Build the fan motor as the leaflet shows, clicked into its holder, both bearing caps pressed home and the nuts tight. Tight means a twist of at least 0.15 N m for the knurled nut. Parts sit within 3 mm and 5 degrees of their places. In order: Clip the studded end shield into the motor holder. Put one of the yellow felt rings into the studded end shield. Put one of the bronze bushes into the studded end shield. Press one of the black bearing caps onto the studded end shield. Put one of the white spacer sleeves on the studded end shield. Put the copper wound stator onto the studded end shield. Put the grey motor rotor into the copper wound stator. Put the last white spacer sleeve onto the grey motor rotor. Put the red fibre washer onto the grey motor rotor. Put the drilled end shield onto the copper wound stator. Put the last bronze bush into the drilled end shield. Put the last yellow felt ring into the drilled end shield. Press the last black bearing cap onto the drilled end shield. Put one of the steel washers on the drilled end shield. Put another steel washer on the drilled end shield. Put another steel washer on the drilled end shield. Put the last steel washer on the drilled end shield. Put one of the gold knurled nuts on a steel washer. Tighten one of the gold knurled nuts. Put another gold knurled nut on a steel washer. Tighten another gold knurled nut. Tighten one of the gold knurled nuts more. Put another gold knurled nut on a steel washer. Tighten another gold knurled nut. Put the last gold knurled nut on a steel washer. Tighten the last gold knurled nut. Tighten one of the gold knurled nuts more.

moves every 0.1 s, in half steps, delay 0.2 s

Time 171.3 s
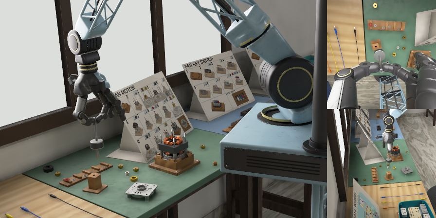C517 R441623631503600503565496576002t500485657i530596676m500510660r470595676e500481563

R555482534
R558484535499500498500
R558488535
R558490535
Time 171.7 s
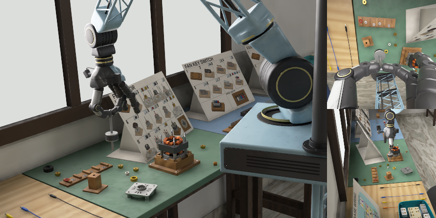C517 R453620639503600504565495576002t500485657i530596676m500510660r470595676e506476567

R558492535e518490511
R559492537e517490512
R558494535e519490518
R559496537e519490522
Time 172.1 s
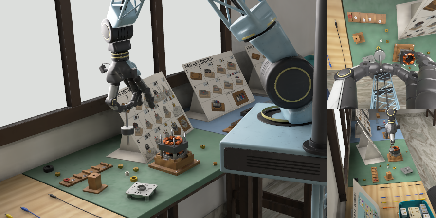C517 R465618646503600503565495576002t500485657i530596676m500510660r470595676e511473570

R559498537e519492522
R556496536e519492522
R558498535502500499500e519492522
R559498537
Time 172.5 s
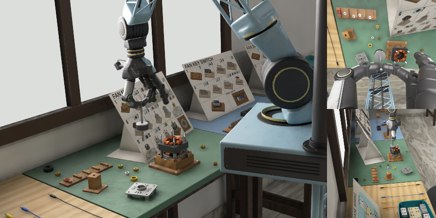C517 R479618655503600503565495576002t500485657i530596676m500510660r470595676e515471575

R559498537
R559496537
R559496537
R555496534
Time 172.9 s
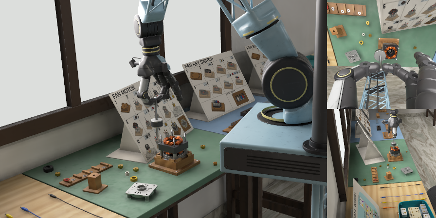C517 R491618662503600504565495576002t500485657i530596676m500510660r470595676e519470580

R546496528
R533498520
R518500510
hold
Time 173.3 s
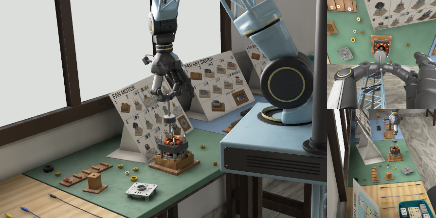C517 R500617668503600504565495576002t500485657i530596676m500510660r470595676e523469585

R500498500
hold
hold
hold
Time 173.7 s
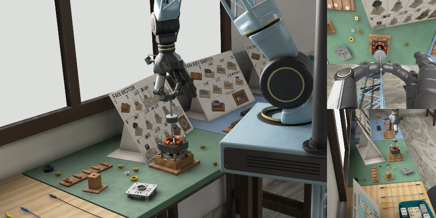C517 R501618669503600504565495576002t500485657i530596676m500510660r470595676e522469585

hold
R500504500
R503514501
R503524501
R503528501
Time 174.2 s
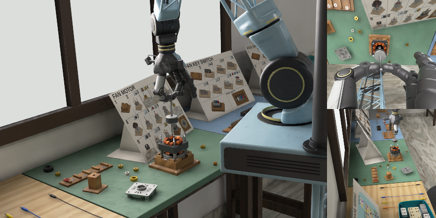C517 R501619669504600504565494576002t500485657i530596676m500510660r470595676e522470586

R502530499
R502532499
R501532502
R501530502
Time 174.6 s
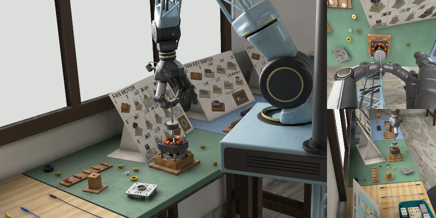C517 R502626669504600504565495576002t500485657i530596676m500510660r470595676e518473589

R500524500
R499516498
R499508498
hold
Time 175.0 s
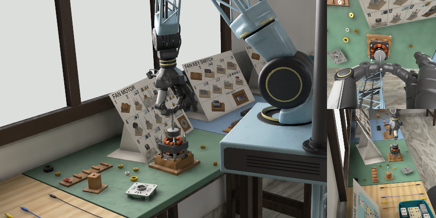C517 R502632669504600504565495576002t500485657i530596676m500510660r470595676e516475592

hold
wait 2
R500500500
R500504500
R500506500
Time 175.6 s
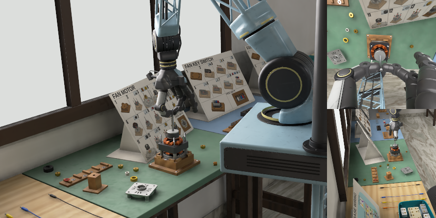C517 R502633669503600504565495576002t500485657i530596676m500510660r470595676e515475593

R500508500
R502508499
R502506499
R500506500
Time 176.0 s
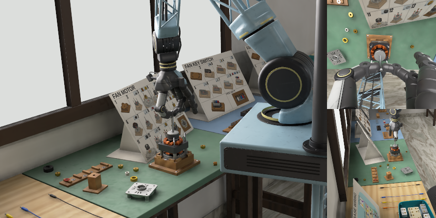C517 R502634669504600504565495576002t500485657i530596676m500510660r470595676e514476594

R500506500
R500504500
R500504500
R500504500
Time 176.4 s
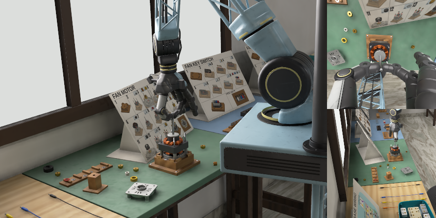C517 R502636669504600504565495576002t500485657i530596676m500510660r470595676e514477595

R500506500
R500504500
R502502499
R500502500
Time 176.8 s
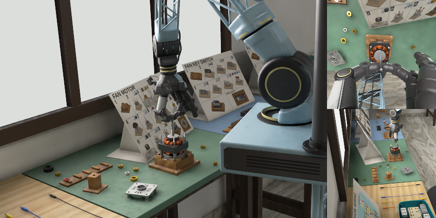C517 R502638669503600504565495575002t500485657i530596676m500510660r470595676e513478595

R500502500
R500502500
hold
hold
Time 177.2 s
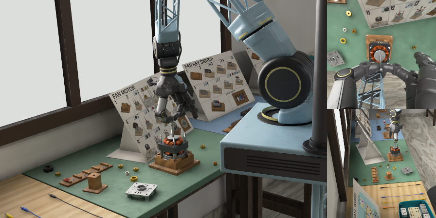C517 R502638669503600504565495575002t500485657i530596676m500510660r470595676e513478596

hold
R500500500
R500504500
R500504500
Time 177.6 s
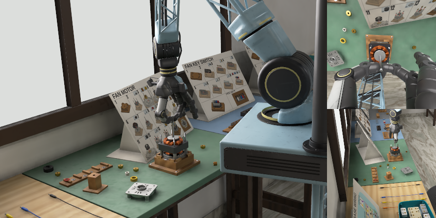C517 R502639669503600504565495576002t500485657i530596676m500510660r470595676e513478596

R500504500
R499504498
R500506500
R500506500
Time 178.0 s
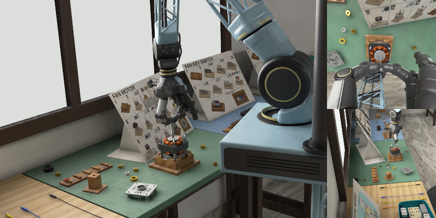C517 R502640669503600504565495576002t500485657i530596676m500510660r470595676e512479597

R500504500
R502504499
R502504499
R500504500
